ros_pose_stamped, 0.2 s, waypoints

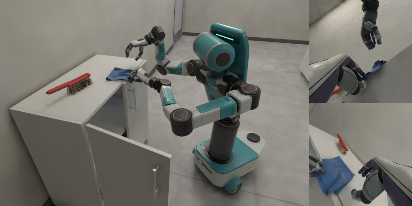R 458 -456 890, 39 -11 -91, 88 -23 41, 48, tips 15 16 122, 21 79 123, 4 79 123, -12 79 119, -27 81 107. L 507 -347 805, 54 -72 -44, -26 35 -90, 5, tips 15 -35 122, 21 -57 122, 4 -52 123, -13 -54 119, -28 -63 108. Camera 909 729 1350, -39 -75 -54, -89 46 0
right_pose: {position: {x: 0.4580, y: -0.4559, z: 0.8896}, orientation: {x: 0.775, y: 0.597, z: 0.125, w: 0.166}}
right_gripper: {position: 0.0477}
right_thumb: {thumb_x: 0.0149, thumb_y: 0.0161, thumb_z: 0.1224}
right_index: {index_x: 0.0206, index_y: 0.0787, index_z: 0.1226}
right_middle: {middle_x: 0.0039, middle_y: 0.0789, middle_z: 0.1229}
right_ring: {ring_x: -0.0124, ring_y: 0.0793, ring_z: 0.1192}
right_little: {little_x: -0.0274, little_y: 0.0807, little_z: 0.1066}
left_pose: {position: {x: 0.5071, y: -0.3468, z: 0.8050}, orientation: {x: -0.270, y: 0.803, z: -0.503, w: 0.169}}
left_gripper: {position: 0.0052}
left_thumb: {thumb_x: 0.0151, thumb_y: -0.0347, thumb_z: 0.1220}
left_index: {index_x: 0.0209, index_y: -0.0575, index_z: 0.1217}
left_middle: {middle_x: 0.0040, middle_y: -0.0524, middle_z: 0.1233}
left_ring: {ring_x: -0.0126, ring_y: -0.0537, ring_z: 0.1194}
left_little: {little_x: -0.0281, little_y: -0.0627, little_z: 0.1081}

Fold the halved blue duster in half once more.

right_pose: {position: {x: 0.4578, y: -0.4549, z: 0.8896}, orientation: {x: 0.775, y: 0.597, z: 0.125, w: 0.166}}
right_thumb: {thumb_x: 0.0145, thumb_y: 0.0162, thumb_z: 0.1224}
right_ring: {ring_x: -0.0124, ring_y: 0.0798, ring_z: 0.1193}
right_little: {little_x: -0.0274, little_y: 0.0804, little_z: 0.1068}
left_pose: {position: {x: 0.5058, y: -0.3453, z: 0.8064}, orientation: {x: -0.270, y: 0.803, z: -0.503, w: 0.169}}
left_gripper: {position: 0.0000}
left_thumb: {thumb_x: 0.0151, thumb_y: -0.0425, thumb_z: 0.1224}
left_index: {index_x: 0.0209, index_y: -0.0559, index_z: 0.1213}
left_middle: {middle_x: 0.0040, middle_y: -0.0475, middle_z: 0.1229}
left_ring: {ring_x: -0.0126, ring_y: -0.0487, ring_z: 0.1194}
left_little: {little_x: -0.0275, little_y: -0.0541, little_z: 0.1069}
